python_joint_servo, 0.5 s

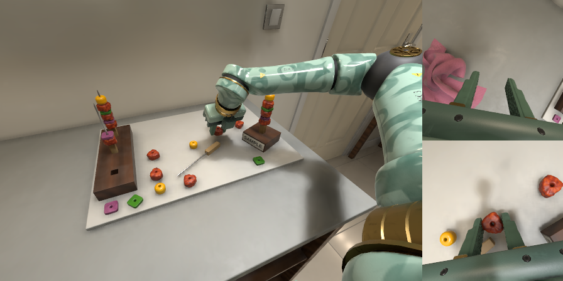R joints 129 65 -121 110 -128 79 42, 569 -370 52, 41 -11 -90, -28 -96 -1, 31. L joints 109 50 -58 92 127 -136 -88, 598 325 251, 43 3 -90, 8 -100 1, 44. Torso joints 217. Base. Head -37 39. Camera 189 -53 402, 62 -47 -62, -61 -80 0
right.servo_j([2.259, 1.131, -2.107, 1.921, -2.230, 1.383, 0.732])
right.gripper.move(0.031)
left.servo_j([1.900, 0.870, -1.018, 1.611, 2.215, -2.378, -1.530])
left.gripper.move(0.044)
torso.move(0.217)
base.move(0.000, 0.000, 0.000)
head.move(-0.651, 0.673)

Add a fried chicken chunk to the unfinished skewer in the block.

right.servo_j([2.329, 0.851, -2.017, 1.854, -2.132, 1.534, 0.826])
right.gripper.move(0.024)
left.servo_j([1.904, 0.870, -1.019, 1.610, 2.219, -2.380, -1.528])
torso.move(0.216)
